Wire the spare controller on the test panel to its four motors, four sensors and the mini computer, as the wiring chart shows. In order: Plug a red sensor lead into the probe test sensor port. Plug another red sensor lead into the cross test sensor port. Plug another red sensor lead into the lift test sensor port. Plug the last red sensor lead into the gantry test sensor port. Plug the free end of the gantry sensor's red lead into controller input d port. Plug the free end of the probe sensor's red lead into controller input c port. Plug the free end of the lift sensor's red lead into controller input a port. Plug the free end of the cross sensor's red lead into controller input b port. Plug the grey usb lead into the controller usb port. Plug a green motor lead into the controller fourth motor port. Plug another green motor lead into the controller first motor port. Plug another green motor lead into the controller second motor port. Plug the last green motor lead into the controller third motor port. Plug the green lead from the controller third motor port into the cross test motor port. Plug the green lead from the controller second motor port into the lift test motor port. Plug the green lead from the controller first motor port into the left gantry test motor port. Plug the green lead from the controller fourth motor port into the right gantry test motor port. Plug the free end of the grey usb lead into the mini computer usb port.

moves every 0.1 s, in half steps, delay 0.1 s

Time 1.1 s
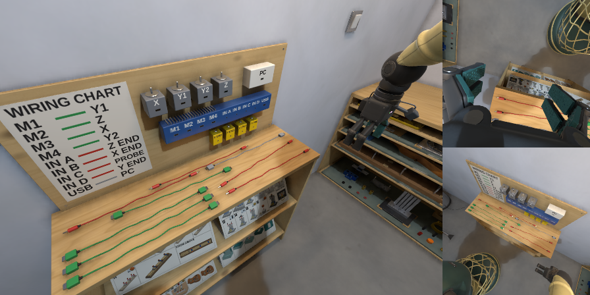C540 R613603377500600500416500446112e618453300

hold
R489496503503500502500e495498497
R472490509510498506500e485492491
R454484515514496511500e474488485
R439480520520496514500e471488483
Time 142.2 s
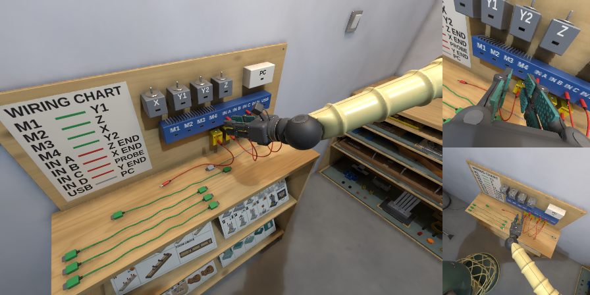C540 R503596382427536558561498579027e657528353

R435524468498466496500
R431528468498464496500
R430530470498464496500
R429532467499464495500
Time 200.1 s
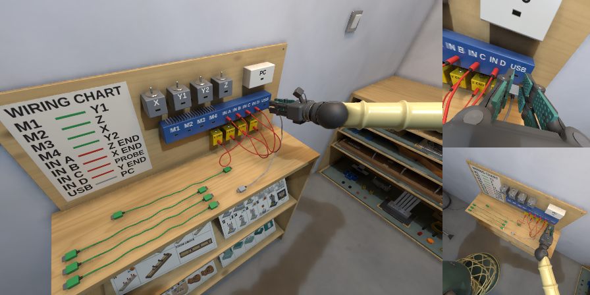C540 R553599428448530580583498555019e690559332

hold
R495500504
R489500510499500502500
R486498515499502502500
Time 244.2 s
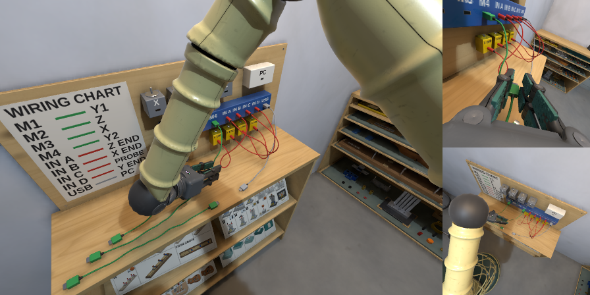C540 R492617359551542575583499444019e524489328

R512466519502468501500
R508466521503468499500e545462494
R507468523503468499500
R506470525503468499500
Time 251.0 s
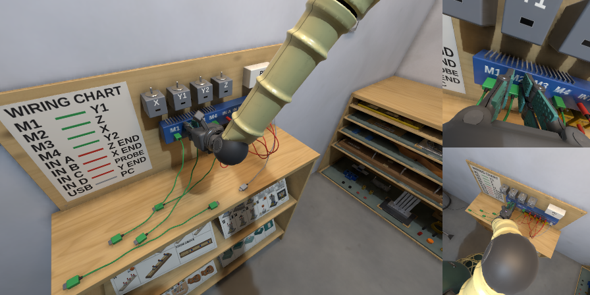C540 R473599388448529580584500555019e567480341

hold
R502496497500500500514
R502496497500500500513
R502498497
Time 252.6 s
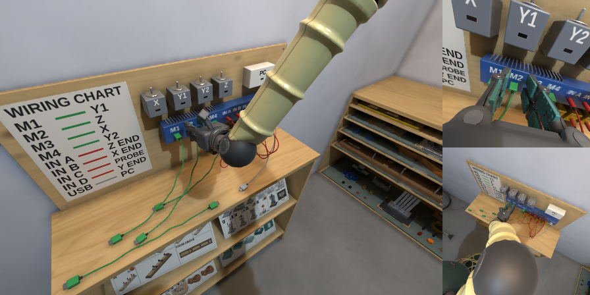C540 R477594382448529580584500555032e570475337

hold
R509500477498508499494
R518498455496516495500
R520496440494524494500e453470454
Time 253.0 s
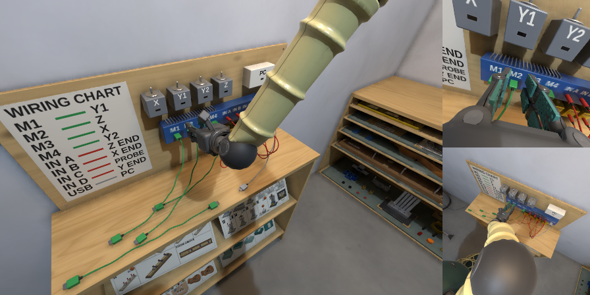C540 R479595378453531582587500550026e568473334

R522498436494530494500e443470447
R517504447493532496500e441480454
R511508462492532498500
R506510471494532499500
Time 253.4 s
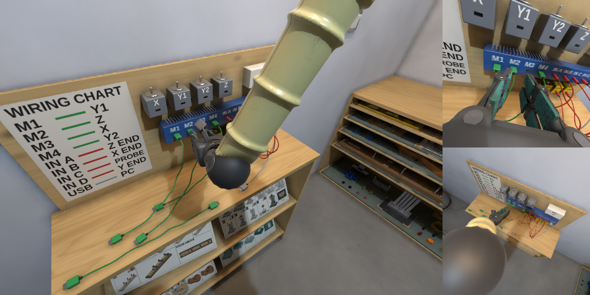C540 R483595366475537589596500526026e556469325

R503514472494534499500
R501518475494534499500
R501522479494532499500
R502526480494532499500
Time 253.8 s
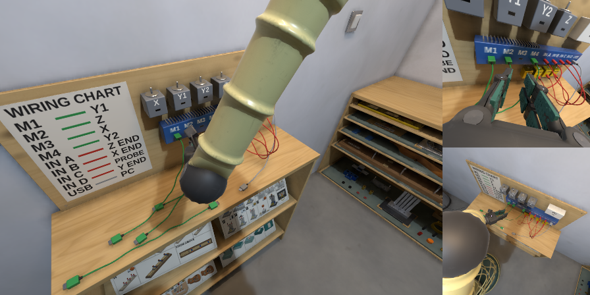C540 R483600361498542591600500502026e545472323

R501526482496532500500
R501528482496534500500
R502532480493534500500e455528501
R504532481493532500500e460528504
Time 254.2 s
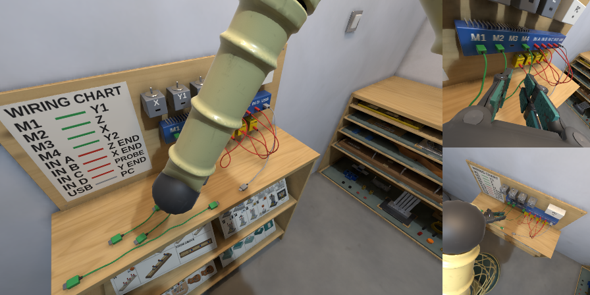C540 R484606357520546587597500477026e535477324

R505530480496532500500
R507530476498532499500
R506532474502530497500
R507532472505532496500
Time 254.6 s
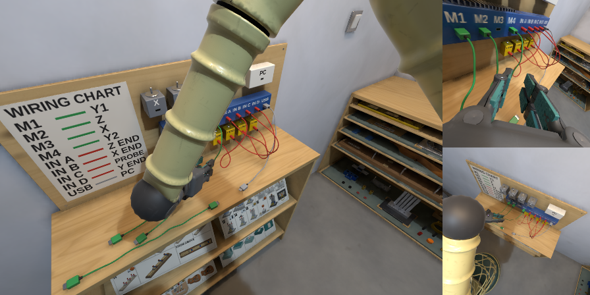C540 R485612352538546580591499458026e526485325

R509532468506532494500
R509534468506532494500
R508536470508532495500
R508544475508532495500
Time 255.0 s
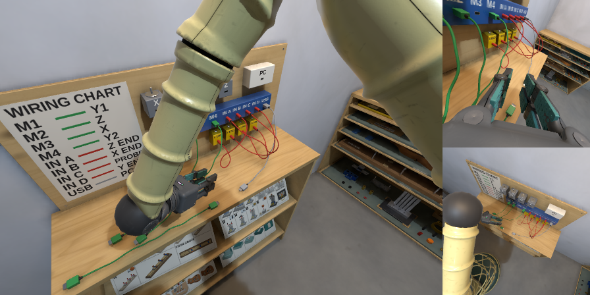C540 R487620345558541571578498437026e514495324

R506550478506530494500
R505556484506530494500
R504560493507530492500e451570501
R503558499507522492500e449558484
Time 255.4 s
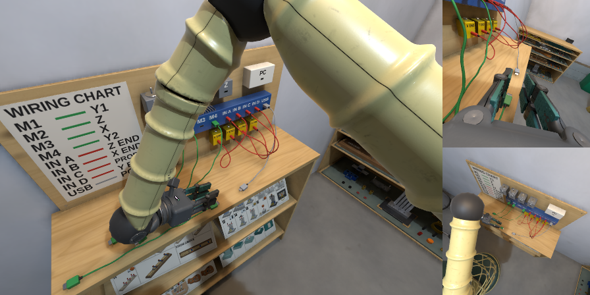C540 R488634342576533555559498419026e504509325

R501550503506514494500e453544474
R502528501e473524482
R500508500500502500500
hold
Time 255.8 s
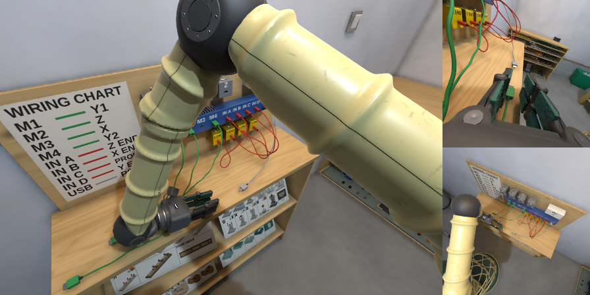C540 R488639342580530552555499417026e498515322

hold
R500502507502500501500
R500506512503502499500
R502512508e490510497
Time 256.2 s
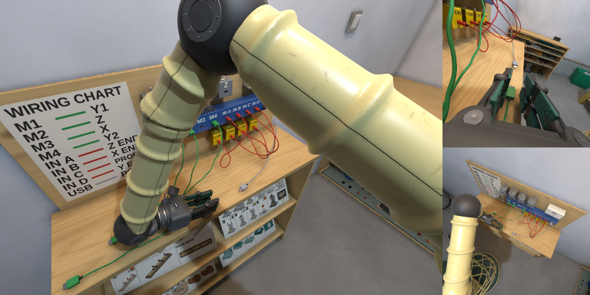C540 R488640344580530552554499416026e497516322

R501514503e486508489
R500512500e489506491
R500510500e492508493
R499506502
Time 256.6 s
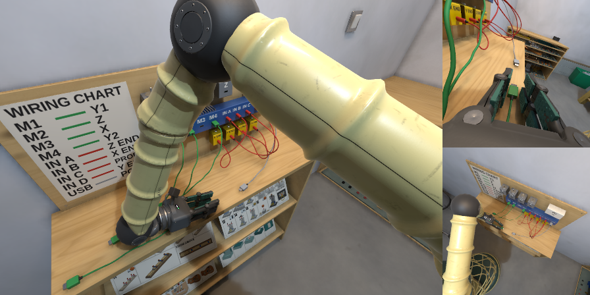C540 R488642344580529552554499416026e495517320

R500502500
hold
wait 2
R498500499
hold
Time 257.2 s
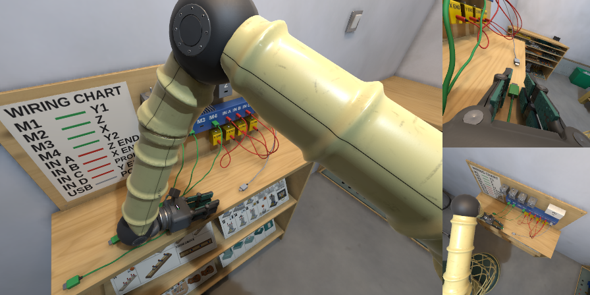C540 R488643344580530552555499416026e495518320

hold
R500500500
hold
R500500500500500500474
hold
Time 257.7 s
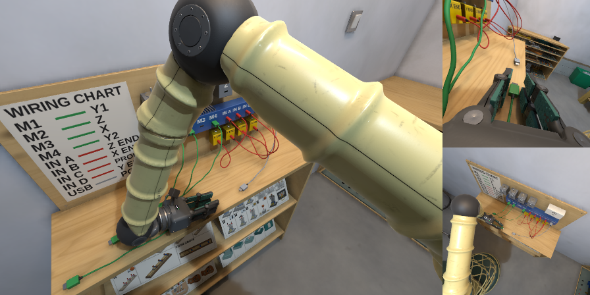C540 R488643344580530552555499416019e495518320

hold
hold
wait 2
R497476501
R496450502500498500500
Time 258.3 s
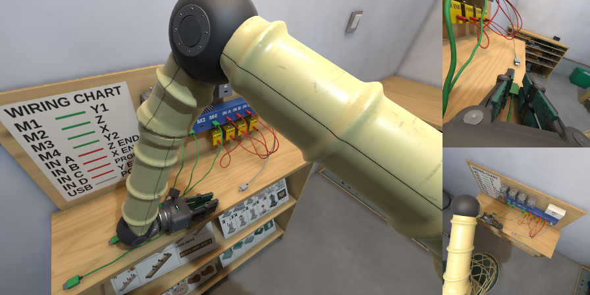C540 R488641344580529552555499416019e495516320

R499436506498492503500
R505434512495484504500
R513440522494476506500
R520446528493472508500
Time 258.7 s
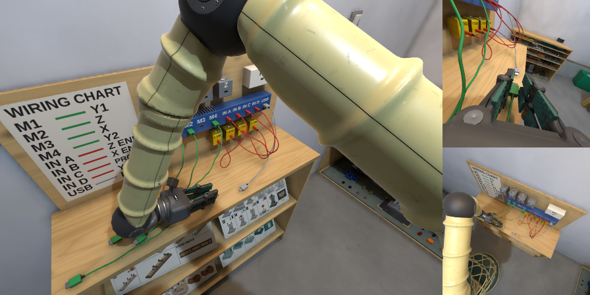C540 R489627347572534560564499423019e503501317

R527452532491470507500e564430510
R530456539491470507500e571434514
R529464538491470507500
R522466534494470506500
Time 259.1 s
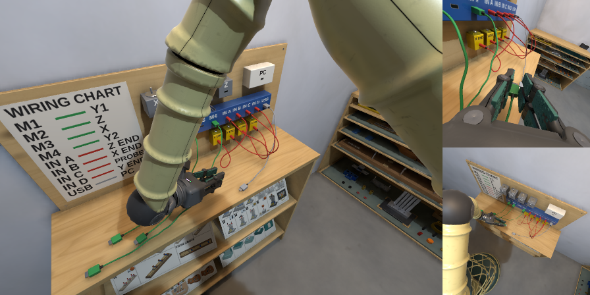C540 R495618355555541572580498440019e518487319

R518466532499470502500
R518468529503468499500
R516470528503468499500
R515470530503468499500
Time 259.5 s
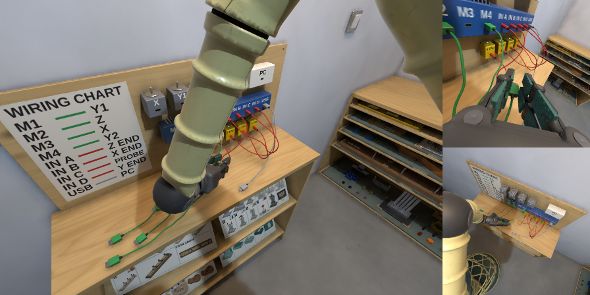C540 R499611362536542583592499461019e528477317

R516470533503468499500
R513472533503468499500
R512474530504468500500
R510476529504466500500
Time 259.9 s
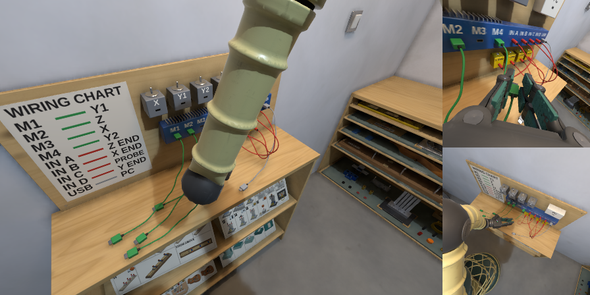C540 R502605369515539591599499484019e538470316

R505478526503466499500
R501484526503468499500e565490532
R493488524503468499500e580504554
R487492525504468500500e588514564
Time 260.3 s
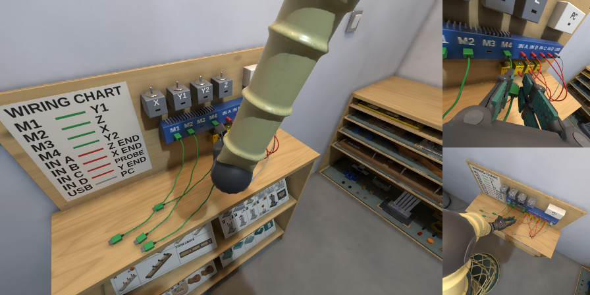C540 R502601374495538593600499506019e552468322

R483492525503468502500e590522567
R479490524505468503500e593526567
R473492526505466503500e588532564
R470496527505466503500e572528547
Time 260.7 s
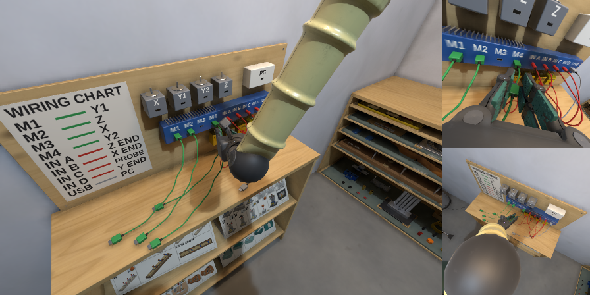C540 R497599380470534589595499532019e571473336

R467496529505468503500
R463496527506468501500
R469496521504474500500
R479498516502482501500
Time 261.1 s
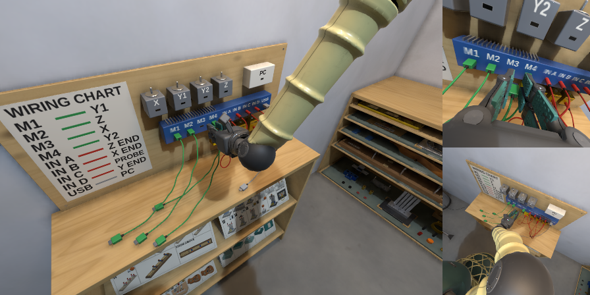C540 R491599385452531582586498551019e580477341

R489500507
hold
hold
hold
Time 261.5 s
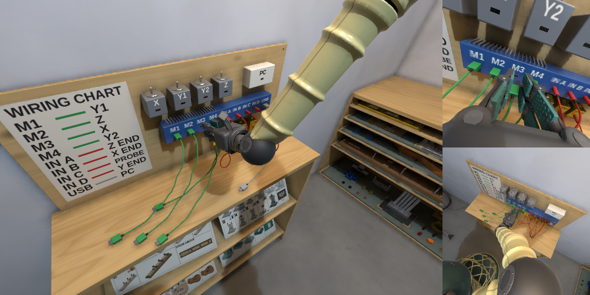C540 R489599387447530579583499556019e582478342

R498500503
R493498508
R489500510501500503500
R488500512e492504505
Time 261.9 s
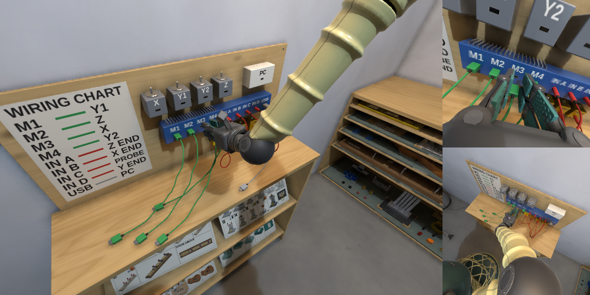C540 R488599388447530580583499555019e582479343

R489500514e490502501
R489500514
R491500511
R494500506
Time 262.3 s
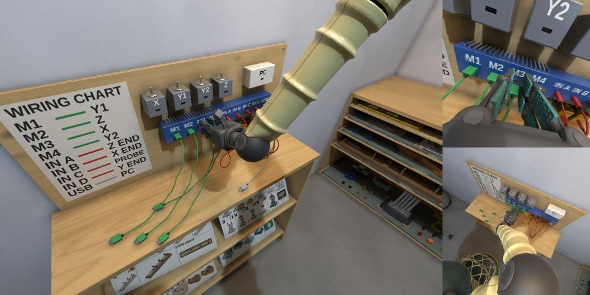C540 R486599391447530580583499555019e580480344

hold
hold
R500498500
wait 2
R499498502501502503500
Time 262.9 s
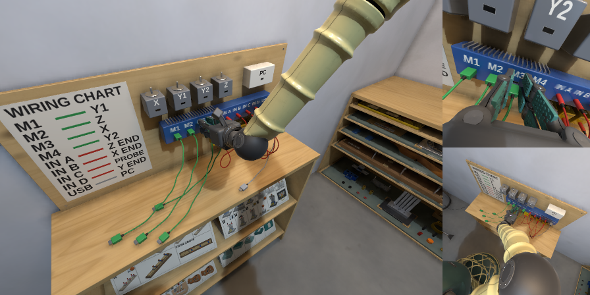C540 R485599392447530580583499555019e580480344

hold
R499498502
hold
hold
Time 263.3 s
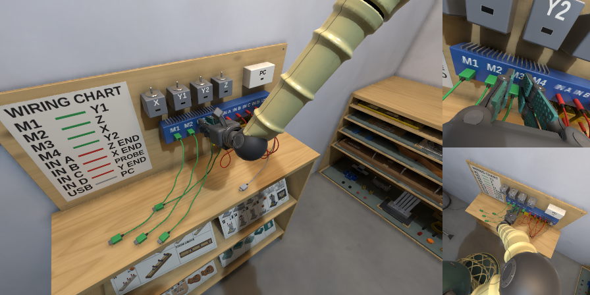C540 R485599392448529580584500555019e580480344

hold
hold
R501502498
hold
hold
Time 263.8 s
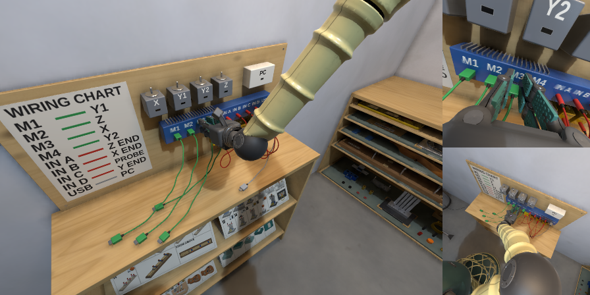C540 R486599392448529580584500555019e580481344

hold
R498500499
R497498501
R495498504
R494500506
R495500504
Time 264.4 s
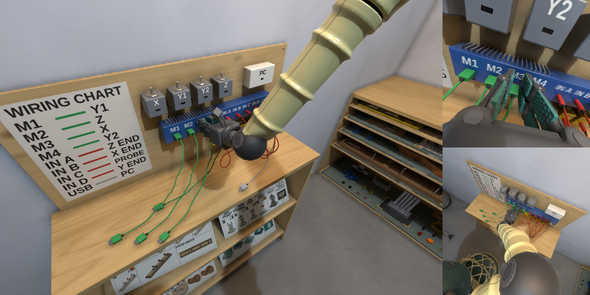C540 R485599393448529580584500555019e580481344

R495500504
hold
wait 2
R497500505
R496500507
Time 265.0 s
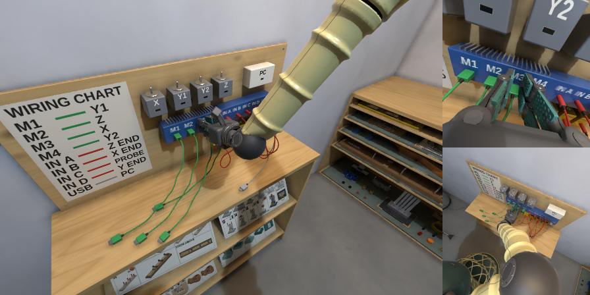C540 R485599393448529580584500555019e580481344

R493500508
R491500511
R490500513
R490500513
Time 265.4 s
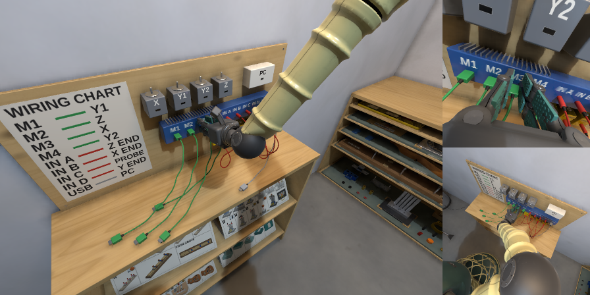C540 R484599394448530580584500555019e580481344

R491500511
hold
R492498509502500501500
Re490500497
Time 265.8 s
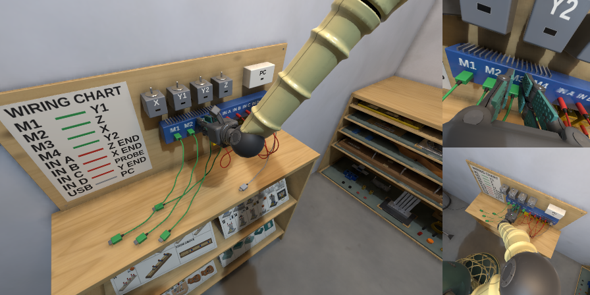C540 R484599394448530580584500555019e580481344

hold
R492500509
hold
hold
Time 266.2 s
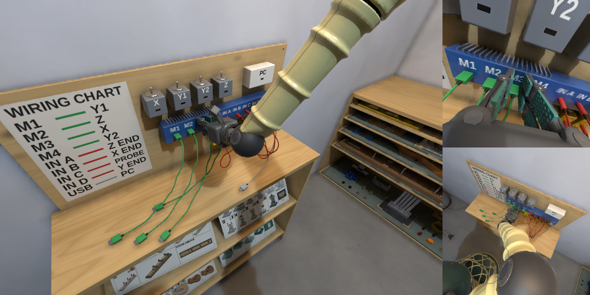C540 R484599394448530580584500555019e579480344

R493500508
R495500504
R497500501
R499500497
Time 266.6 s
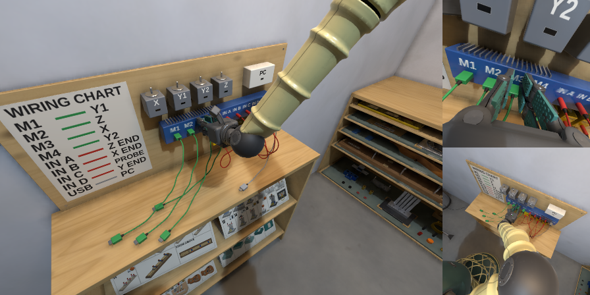C540 R484599394448529580584500555019e579481344

R500500496
R501500494
hold
hold
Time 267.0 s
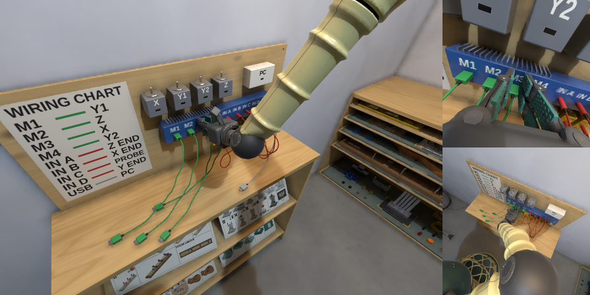C540 R484599394448528580584500555019e579481344

R501498494498500499514
R501498494498500499513
hold
hold
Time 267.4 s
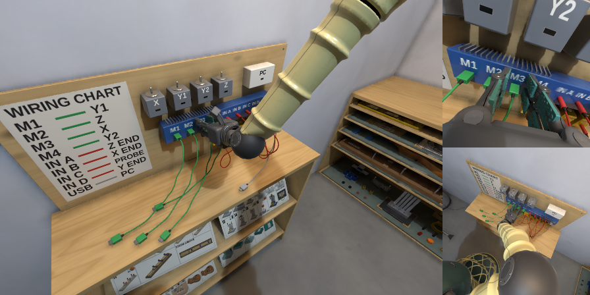C540 R484599393448529580584500555032e579481344

R501500498
R503496495
R506490490
R508486486
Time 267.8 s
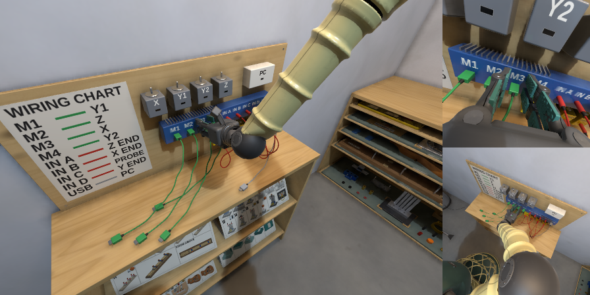C540 R485598392448529580584500555032e580480343

R511486486
R511486486
R508488486
R505490491
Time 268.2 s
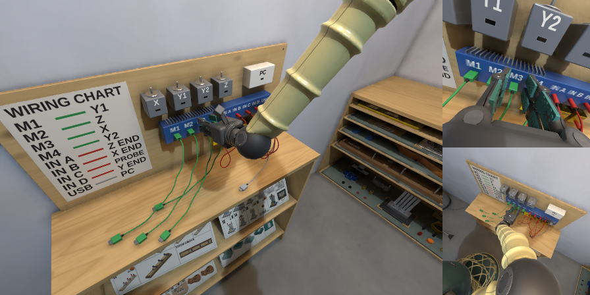C540 R487595389448529580584500555032e583477341

R503492495e500492493
Re496494495
hold
hold
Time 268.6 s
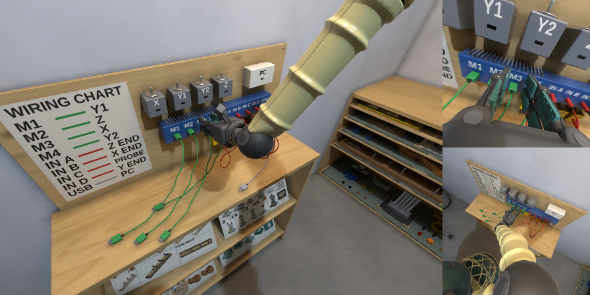C540 R487594388448529580584500555032e583476340

hold
R505494487500496500496
R509486473501492498500
R514480462499490497500
R513478454499488497500e533476475
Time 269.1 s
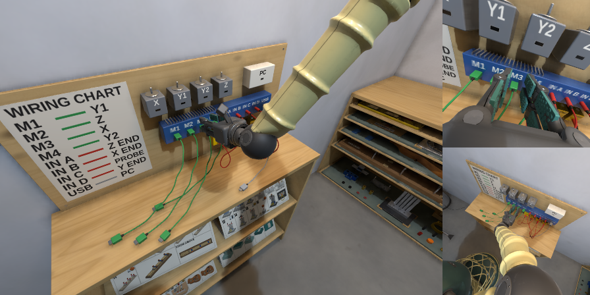C540 R489592383444530577581499559028e588474338

R514476453499488497500e537474473
R513474454498488499500e541476473
R511480465498490499500
R507488476498494499500
